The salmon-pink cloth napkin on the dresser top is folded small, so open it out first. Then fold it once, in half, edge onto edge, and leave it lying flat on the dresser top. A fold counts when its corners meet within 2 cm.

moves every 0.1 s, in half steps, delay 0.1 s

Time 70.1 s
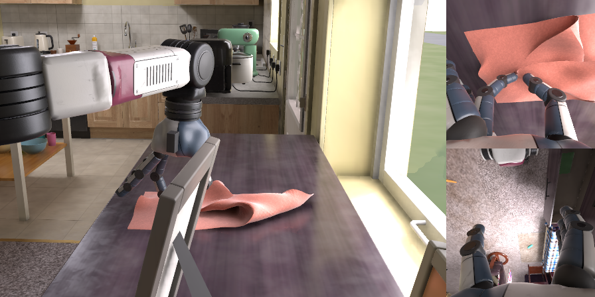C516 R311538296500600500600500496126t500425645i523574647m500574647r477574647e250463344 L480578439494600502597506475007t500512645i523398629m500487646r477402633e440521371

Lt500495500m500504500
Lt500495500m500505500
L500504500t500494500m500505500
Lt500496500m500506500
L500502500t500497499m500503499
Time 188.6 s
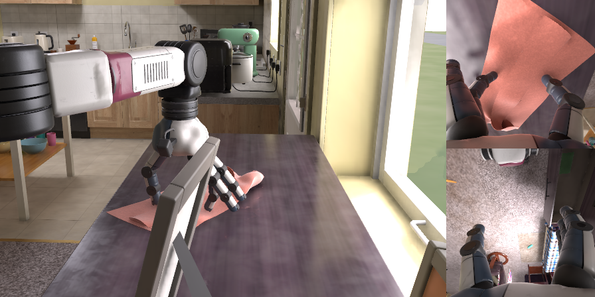C516 R311538296500600500600500496126t500425645i523574647m500574647r477574647e250463344 L481578441500600500404500528070t500544645i523403634m500456647r477402633e440521372

L503506503t500492499i500507505m500508499r500506505
Li500507504m500502500r500507505
Lt500492499i500505504m500504500r500505503
Lt500494500i500504503m500503500r500501500
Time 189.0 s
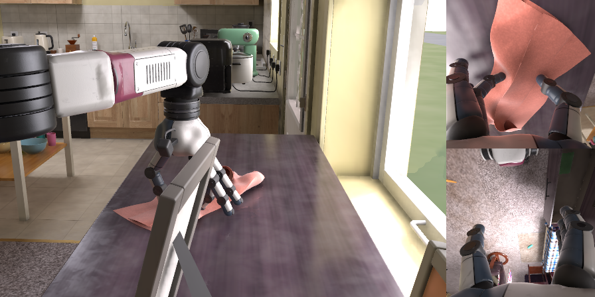C516 R311538296500600500600500496126t500425645i523574647m500574647r477574647e250463344 L481579441500600500405500530053t500536644i523411640m500466646r477410639e441521373

Li500503501m500502500r500495497
Li500497498r500492494
Li500494496m500501501r500490493
L500498500500500500500t500496500i500493495m500505500r500491493
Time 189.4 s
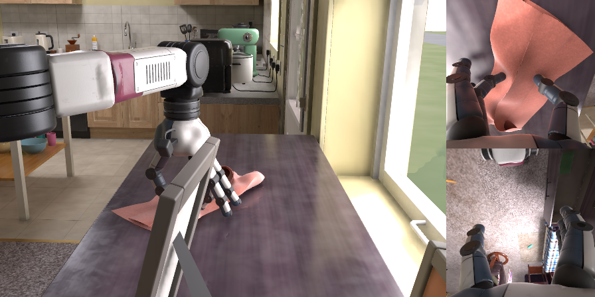C516 R311538296500600500600500496126t500425645i523574647m500574647r477574647e250463344 L481579441500600500405500530047t500532644i523412640m500467645r477411640e441521373

L500492500t500492499i500498498m500511499r500494495
L501482502t500489498i500502501m500516497r500500499
L501470502501502502500t500504501i500495496m500498501r500494495
L508460504500508500500i500490492
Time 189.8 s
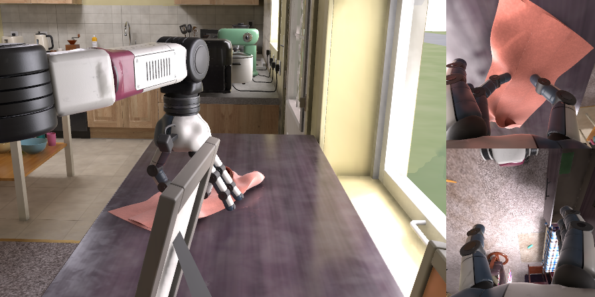C516 R311538296500600500600500496126t500425645i523574647m500574647r477574647e250463344 L481576441500600500405500531029t500524643i523409638m500478644r477409638e441521373

L519458504500516500500
L515474506r500494495
Lt500502500i500497498
L500500500i500498499
